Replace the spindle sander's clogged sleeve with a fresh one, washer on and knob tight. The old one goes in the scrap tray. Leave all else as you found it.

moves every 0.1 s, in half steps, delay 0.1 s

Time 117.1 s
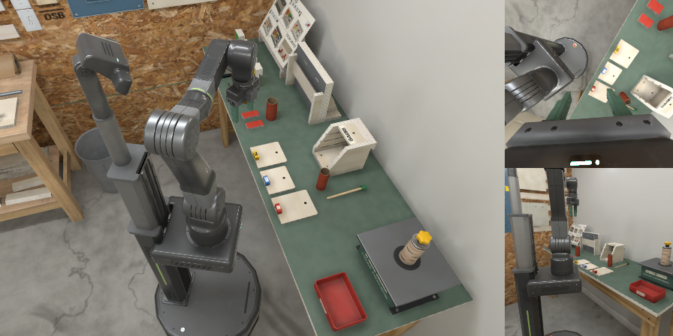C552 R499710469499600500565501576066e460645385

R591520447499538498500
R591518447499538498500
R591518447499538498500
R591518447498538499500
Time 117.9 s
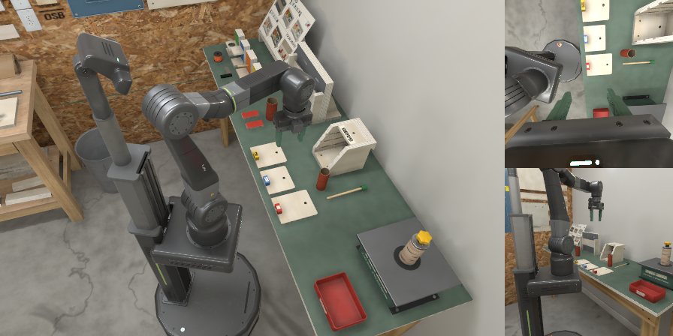C552 R537718446499600500596500529066e457643401

R591518447499538498500
R591520447498538499500
R589520448498538499500
R589520448499538498500
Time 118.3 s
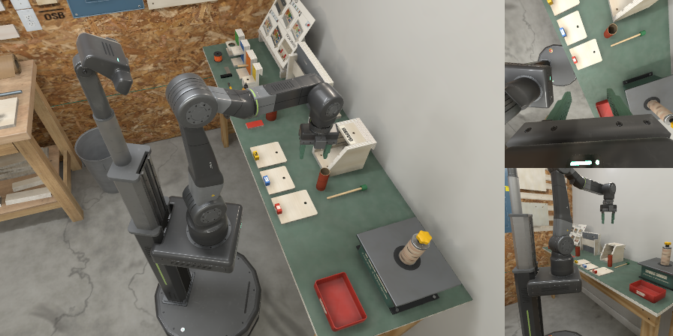C552 R556723435499600501600501500066e468642410

R589520448499538498500
R591518447498538501500
R591518447498538501500
R589520448499536498500
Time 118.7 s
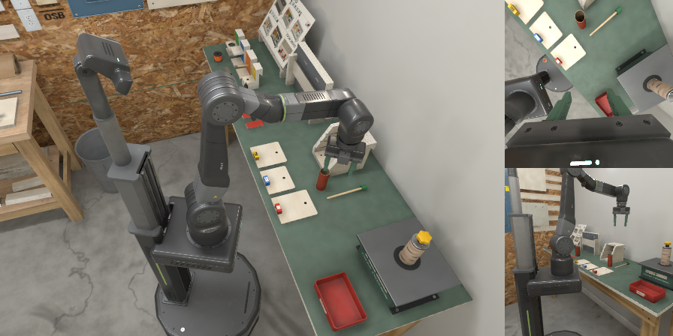C552 R576727423499600500596501472066e485644415

R587520449499536498500
R587518449499538498500
R589520448499538498500
R587520449499538498500
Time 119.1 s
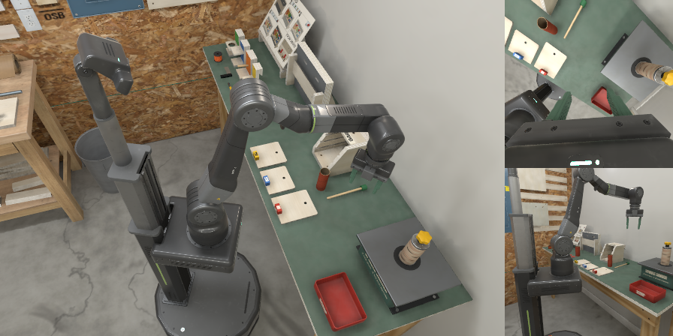C552 R595731412499600501584501446066e503649415

R587518449498538499500
R585518449498538499500
R585518449500536500500
R584518447500536500500
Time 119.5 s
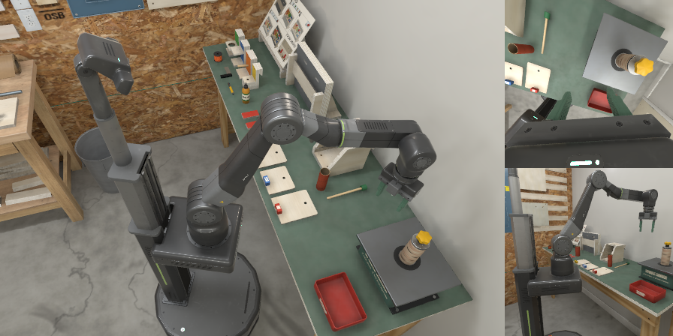C552 R614735401499600500565500424066e522658413

R584518447499538498500
R584518452499536498500
R578516453499534498500
R560514463499528498500
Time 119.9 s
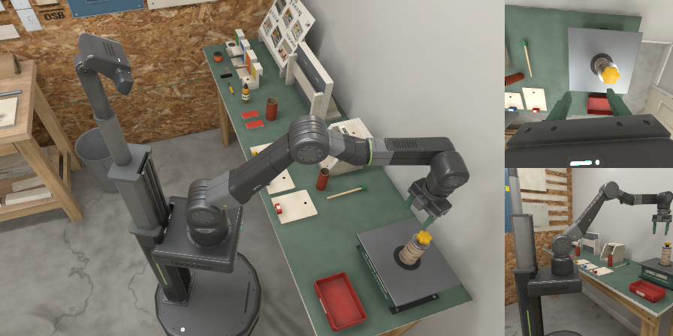C552 R633739390499600500542501409066e540672408

R540510473499520498500
R519502488
hold
R498498501500500500500
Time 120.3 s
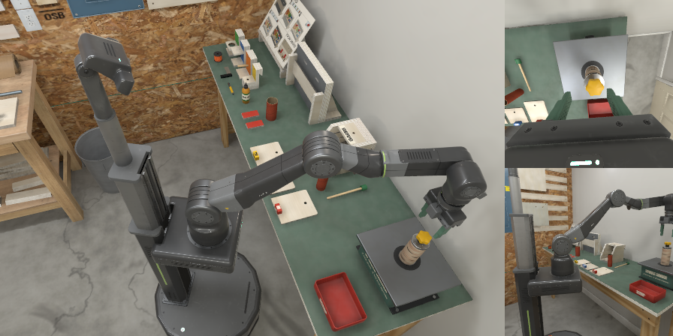C552 R641741385500600500531500405066e550683405

hold
hold
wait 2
R496496499
R494496500
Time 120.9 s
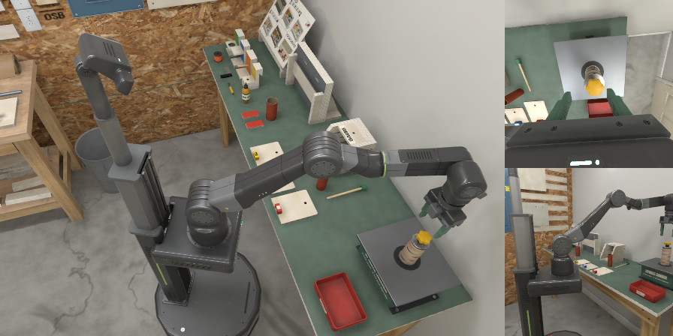C552 R641741385500600500531500405066e550683405

hold
hold
hold
R498510488
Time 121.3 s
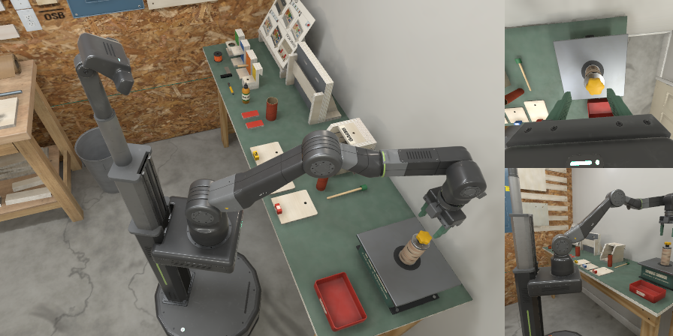C552 R641741385500600500531500405066e550683405

R497522478
R498534480
R497542490
R497548497
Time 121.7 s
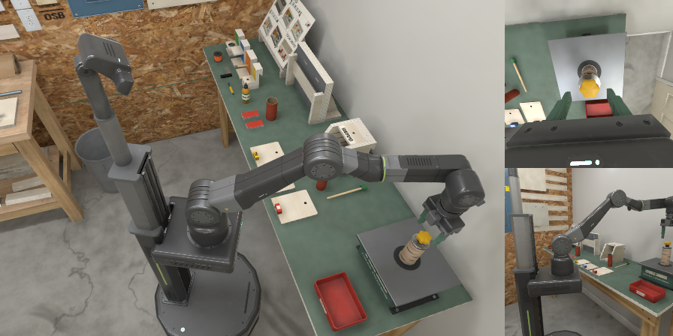C552 R641747381499600500531500405066e551683404

R498546499499500498500
R498538501
R498530501
R498516501
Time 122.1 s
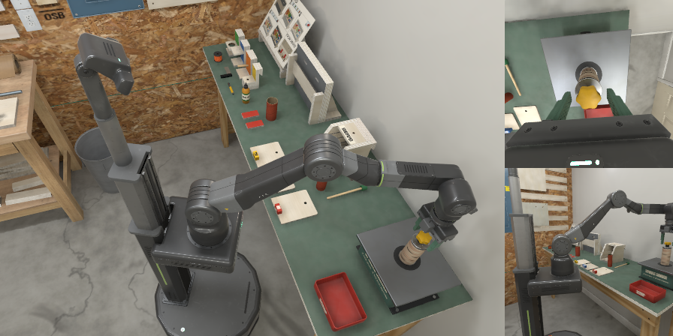C552 R641757381500600500531500405066e551684404

hold
hold
R496498501500500500472
hold
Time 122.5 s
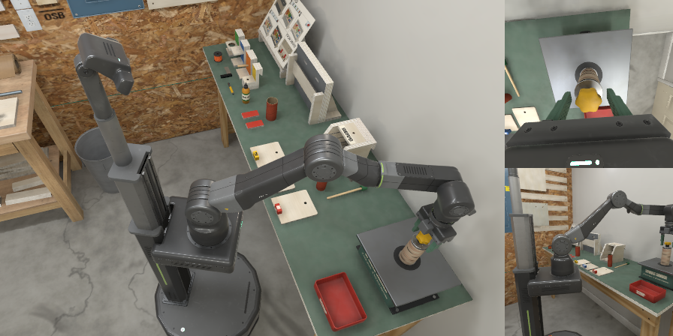C552 R641758381500600500531500405066e551684403

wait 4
R498498499500500500492
hold
hold
R498498501500456500500
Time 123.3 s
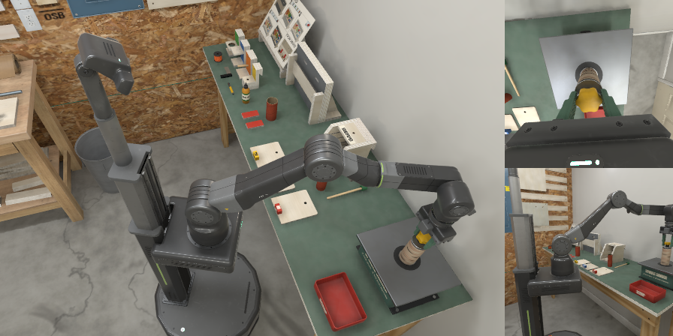C552 R640758381500600500531500405043e551684404

R498498501500412500500
R498498501500396500500
R498498501500396500500
R498498501500394500500
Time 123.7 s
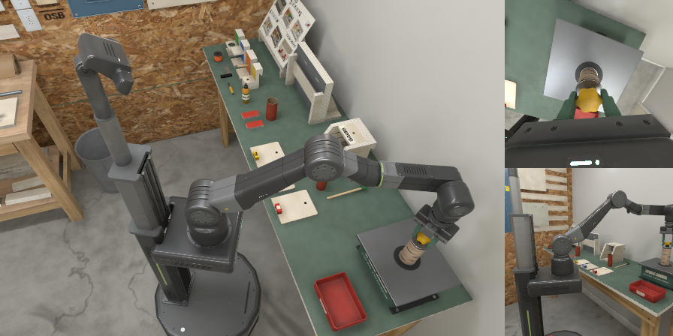C552 R641758381500600500574500433043e551684404

R498498501500394500500
R498498499500396500500
R498498499500396500500
R498498501500394500500
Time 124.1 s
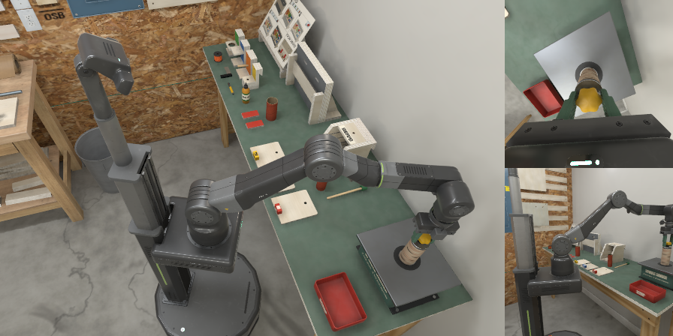C552 R641758381500600500599500515043e552684404

R498498501500394500500
R498498501500396500500
R498498501500396500500
R498498499500394500500
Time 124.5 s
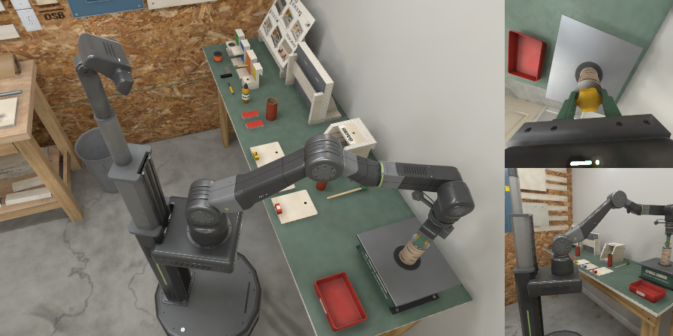C552 R641758381500600500566500575043e552684404

R498498499500394500500
R498498499500396500500
R498498499500396500500
R498498499500394500500
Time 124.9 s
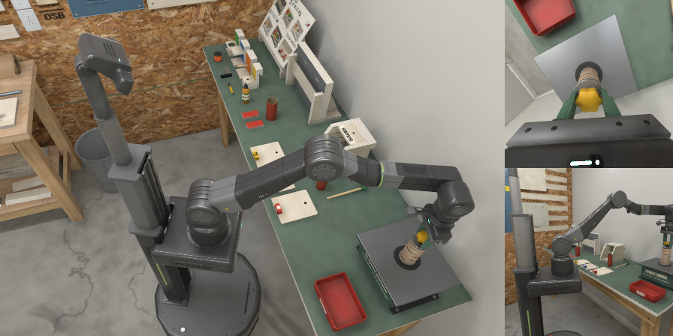C552 R641758381500600500484500599043e552684404

R498498499500394500500
R498498499500396500500
R498498499500396500500
R498498499500394500500
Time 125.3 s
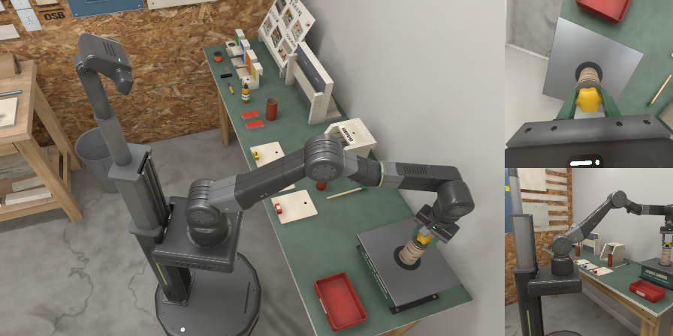C552 R641758381500600500424500565043e551684404

R498498499500394500500
R498498499500396500500
R498498499500396500500
R498498499500394500500
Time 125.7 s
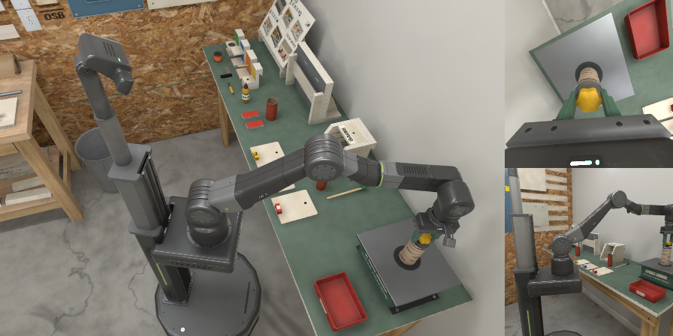C552 R641758381500600500400500492043e551684404

R498498499500394500500
R498498499500394500500
R498498499500402500514
R498498499500440500508
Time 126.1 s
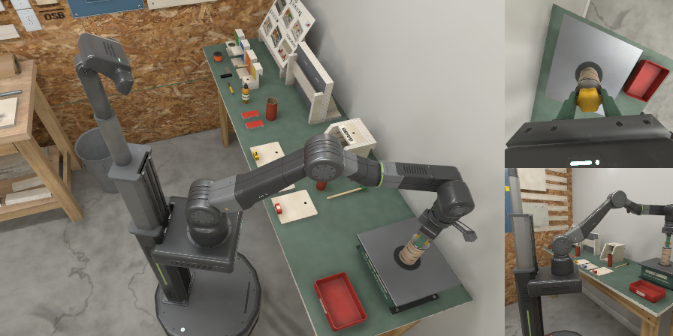C552 R641758381500600500436500423043e551684404

R498498499500478500500
hold
R498498501500508500500
R498498501500544500500
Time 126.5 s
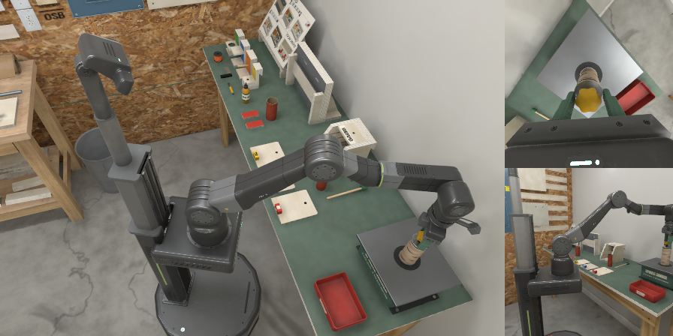C552 R641758381500600500459500409051e551684403

R498498501500582500500
R498498501500600500500
R498498501500604500500
R498498501500604500500
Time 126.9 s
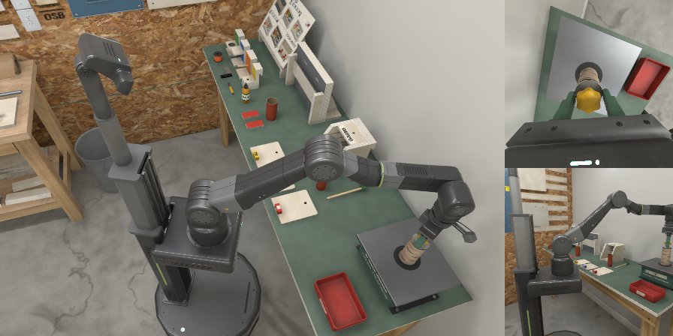C552 R641758381500600500420500440051e552685403

R496498501500604500500
R496498501500604500500
R498498501500602500500
R498500501500602500500
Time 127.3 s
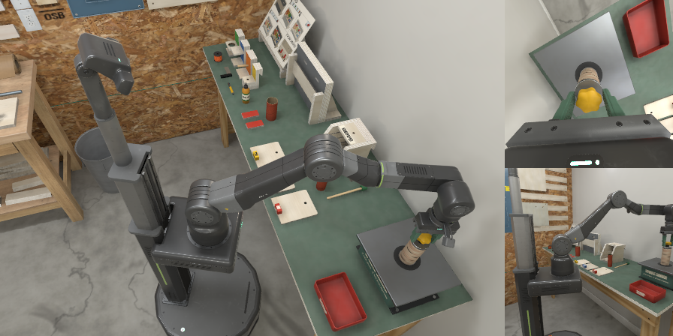C552 R641758381500600500403500524051e551684403

R498500499500604500500
R498498499500604500500
R498498501500602500500
R498498501500602500500
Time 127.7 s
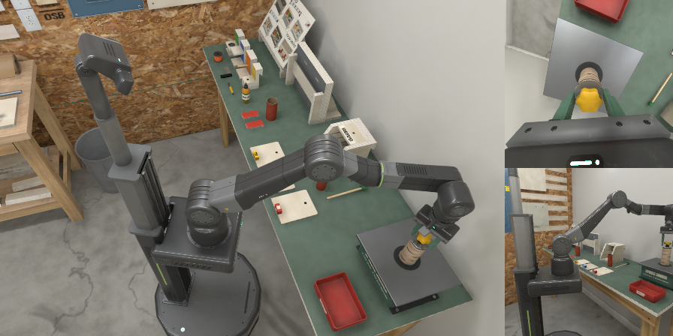C552 R641758381500600500440500580051e551684403

R498498501500604500500
R498498501500604500500
R496498501500604500500
R496498501500604500500
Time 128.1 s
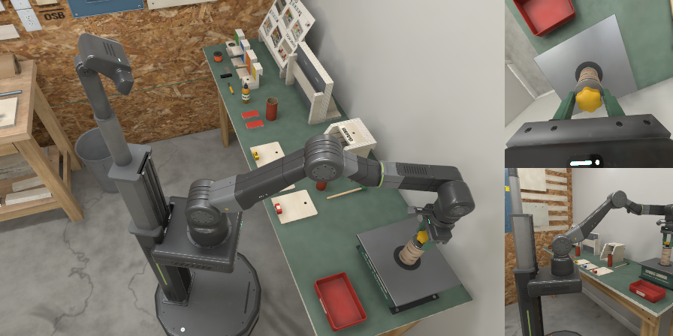C552 R641758381500600500523500597051e552684404

R498498499500602500500
R498498499500602500500
R498498501500604500500
R498498501500604500500
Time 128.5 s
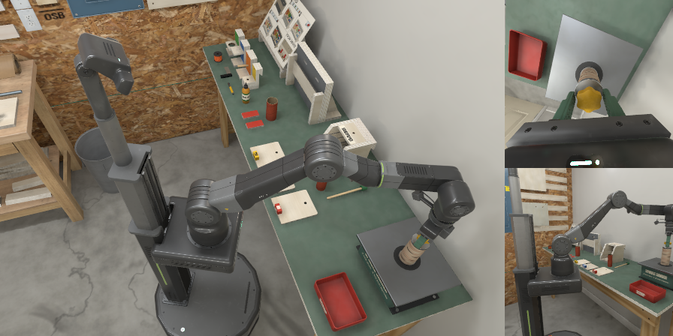C552 R641758381500600500579500561051e552685404

R498498501500602500500
R498498499499602498500
R496498501499604498500
R496498501500604500500
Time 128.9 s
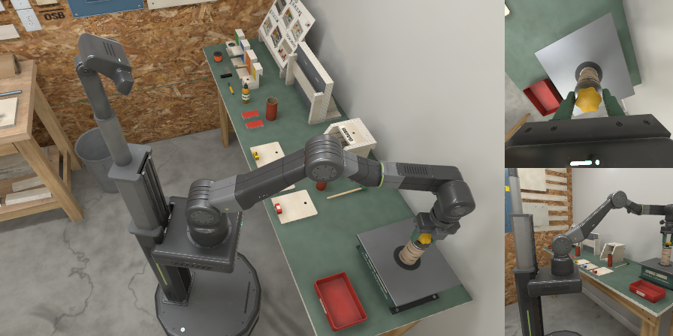C552 R641758381500600500599500488051e552685404

R498500501500596500500
R499500498500560500500
hold
hold
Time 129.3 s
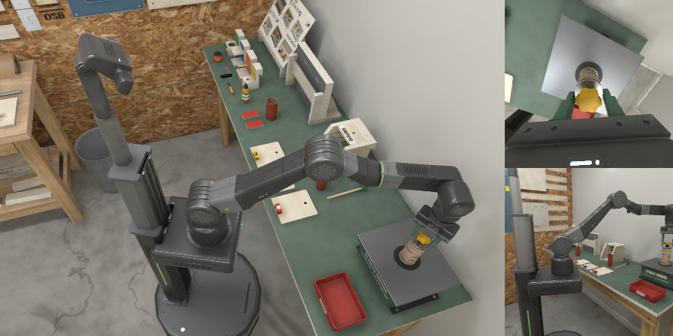C552 R641758381500600500572500430051e552685404

R496498501500500500487
hold
hold
hold
hold
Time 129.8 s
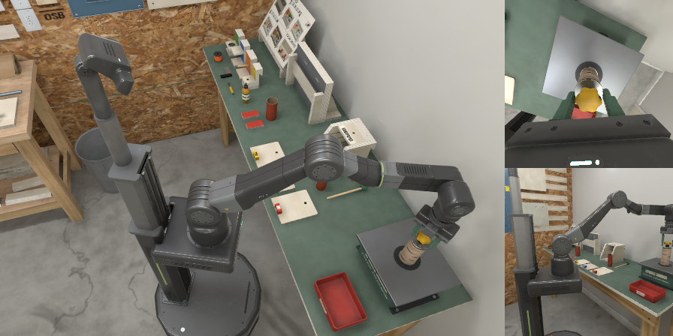C552 R640758381500600500571500430047e552685404

hold
hold
R498498501499500498492
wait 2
R498498501499456498500
R498498501499414498500
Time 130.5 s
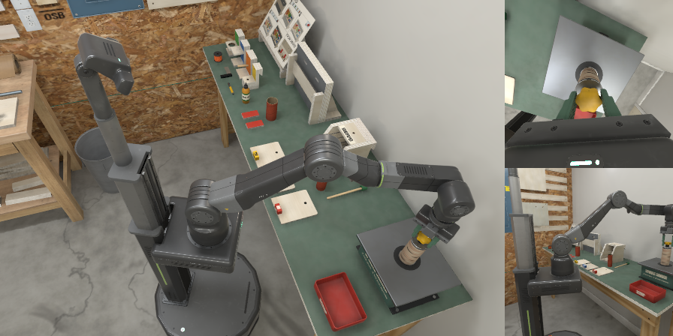C552 R640758381500600500579500439043e552685404

R498498501499398498500
R498498501499396498500
R498498501502396499500
R498498501502398499500
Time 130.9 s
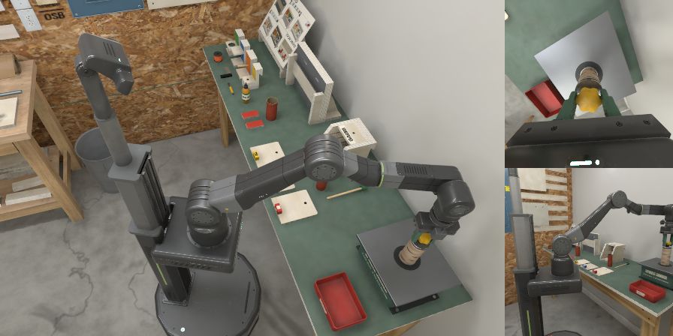C552 R641758381500600500599500512043e552685404

R498498501500398500500
R498498501499396498500
R498498501502396499500
R498498501502396499500
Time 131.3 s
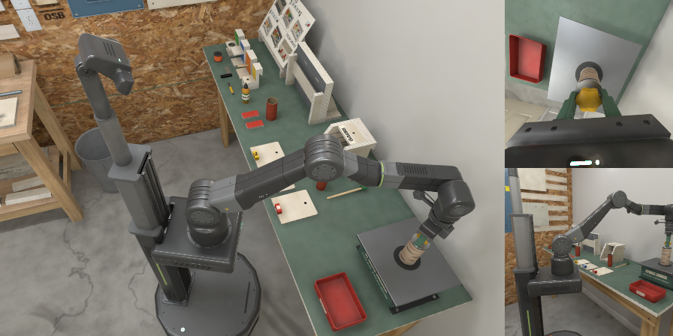C552 R641758381500600500569500572043e552684404

R498498501502396499500
R498498501502396499500
R498498501502398499500
R498498501502398499500
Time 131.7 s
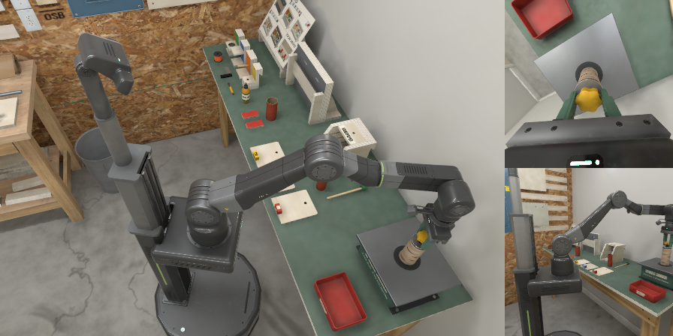C552 R641758381500600500499500600043e552685404

R498498499502396499500
R498498499502396499500
R498498499502396499500
R498498499500396500500
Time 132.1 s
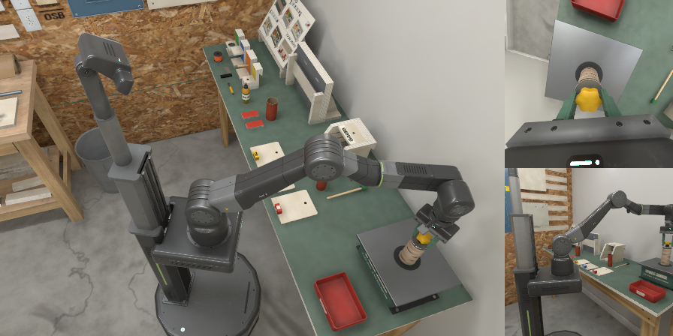C552 R641758381500600500429500570043e551684404

R498498499500398500500
R498498499500398500500
R498498499500396500500
R498498499500396500500
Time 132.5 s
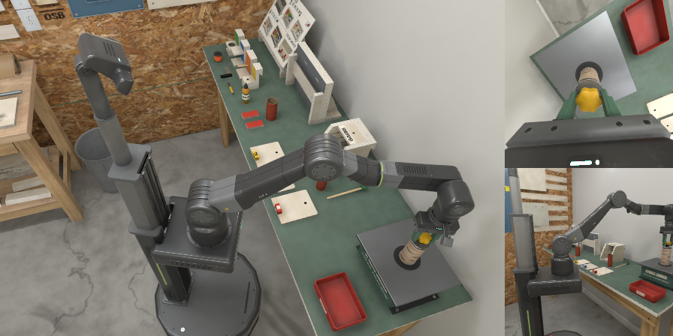C552 R641757381500600500400500500043e551684404

R498498499500396500500
R498498499500396500500
R498498499500396500500
R498498499500404500514
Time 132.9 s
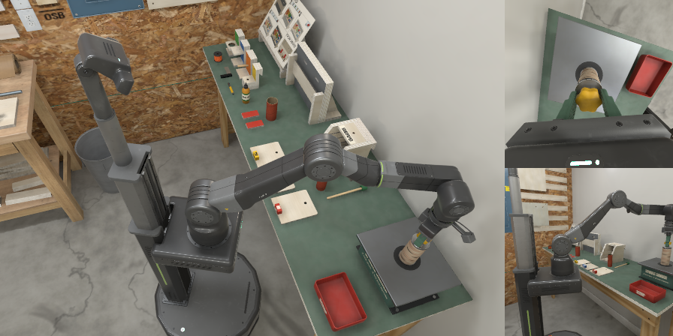C552 R640757381500600500429500429043e551684404

R498498499500440500508
hold
hold
hold
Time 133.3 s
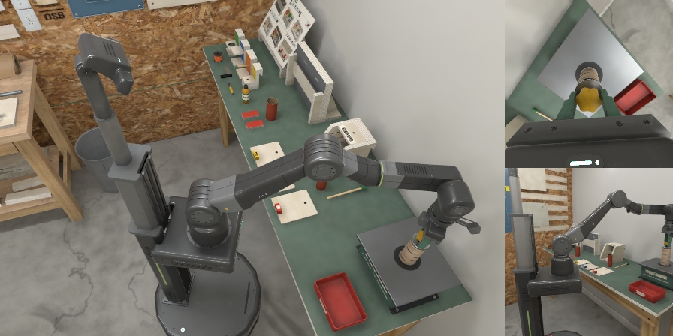C552 R640757381500600500459500409047e551684403

hold
R498498501500506500500
R498498501500542500500
R498498501500582500500
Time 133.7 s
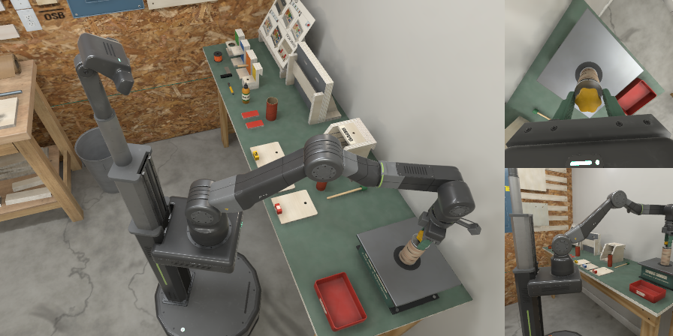C552 R641757381500600500454500411051e551684403

R498498501500600500500
R498498501500604500500
R498498501500604500500
R498498501500604500500
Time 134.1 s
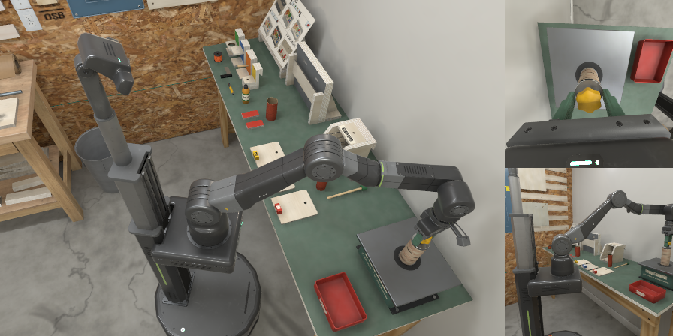C552 R641757381500600500406500466051e551684403

R496498501500602500500
R496498501500602500500
R498498501500604500500
R498500499500604500500
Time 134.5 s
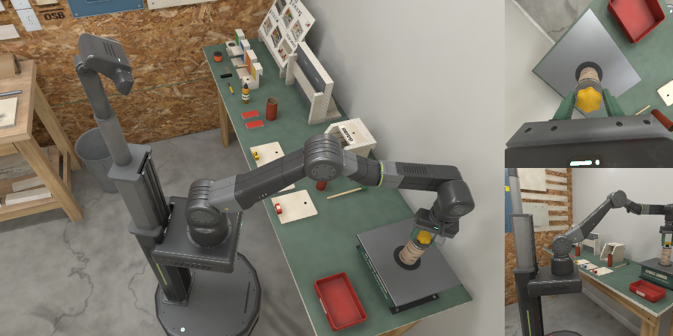C552 R641757381500600500409500542051e551684404

R498500499500604500500
R498498501500602500500
R498498501500602500500
R498498501500604500500
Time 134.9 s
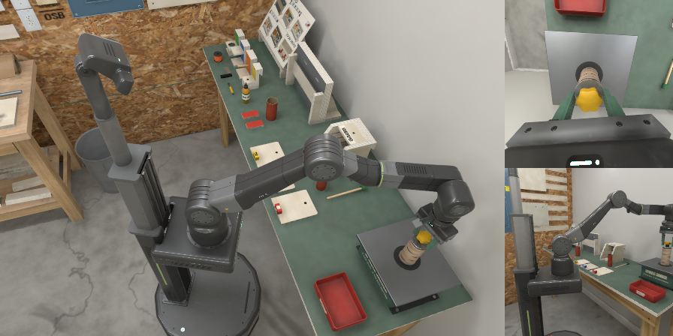C552 R641757381500600500474500597051e551684404

R498498499502604499500
R496498501502602499500
R496498501500602500500
R498498501500604500500
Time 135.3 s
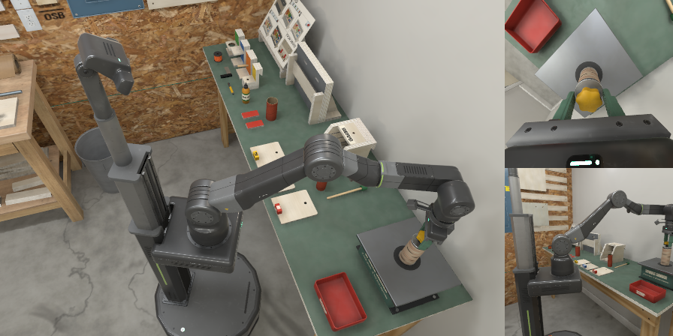C552 R640757381500600500541500591051e551684403

R498500501500604500500
R498498499500604500500
R498498501500604500500
R498498501500602500500
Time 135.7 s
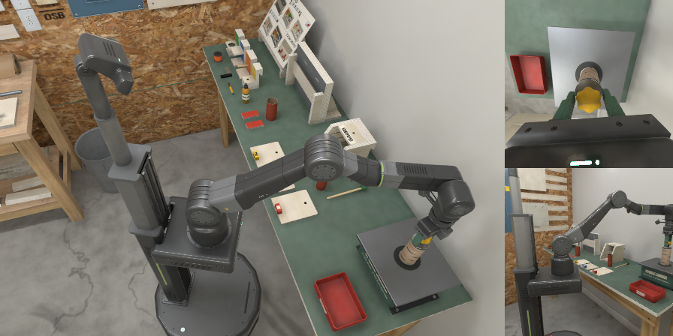C552 R641757381500600500594500535051e551684404

R498498501500602500500
R498498499500604500500
R496498499500604500500
R496498501499596498500
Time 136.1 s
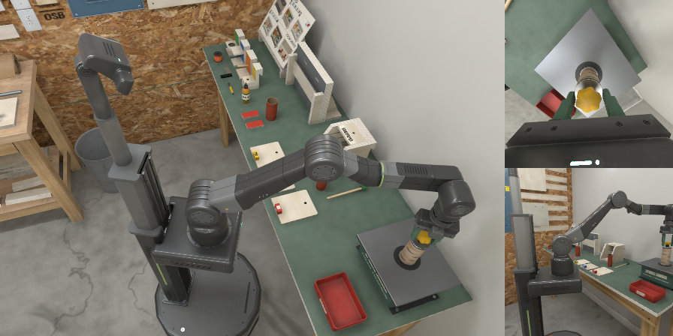C552 R641757381500600500591500459051e552685404

R498498501499560498500
hold
hold
R498498501500500500487
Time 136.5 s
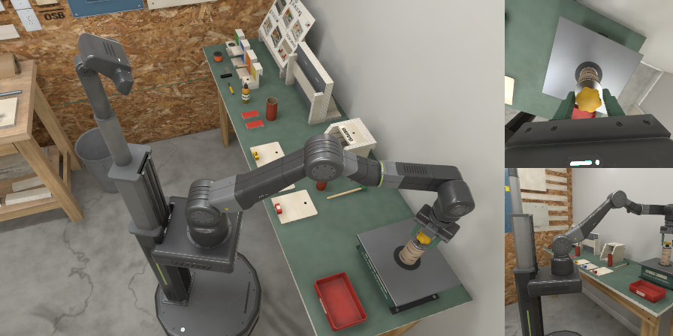C552 R641757381500600500571500429051e551684404

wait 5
R498498499500500500493
hold
hold
R498498499500456500504
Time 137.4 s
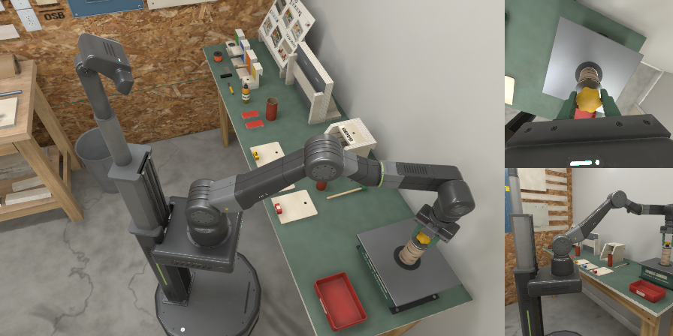C552 R641757381500600500571500430043e551684404

R498498501500414500500
R498498501500398500500
R498498499500396500500
R498498499500396500500
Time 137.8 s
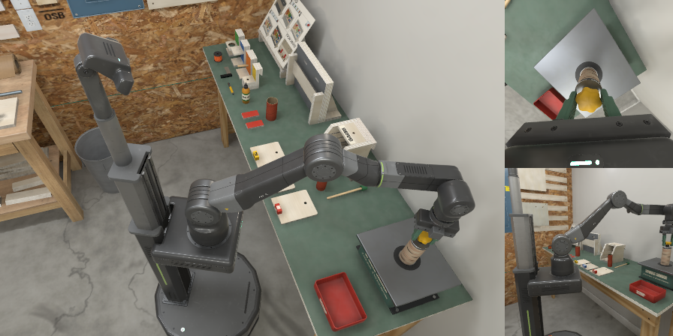C552 R641757381500600500599500483043e551684404

R498498499500398500500
R498498499500398500500
R498498499500396500500
R498498499500396500500
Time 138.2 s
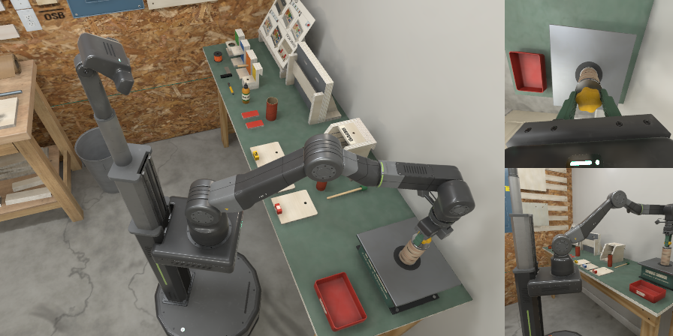C552 R641757381500600500582500557043e551684404

R498498499500396500500
R498498499500396500500
R498498499500396500500
R498498499500398500500
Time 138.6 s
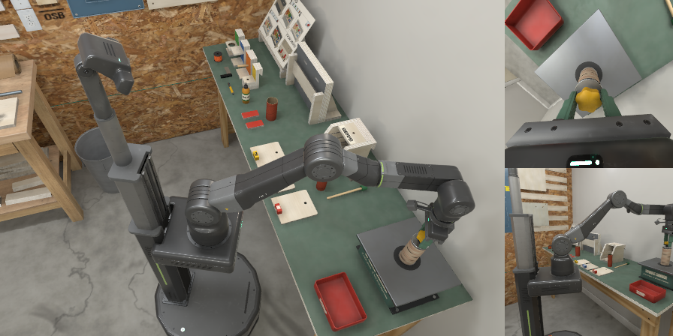C552 R641757381500600500518500598043e551684404

R498498499500398500500
R498498499500396500500
R498498499500396500500
R498498499500396500500
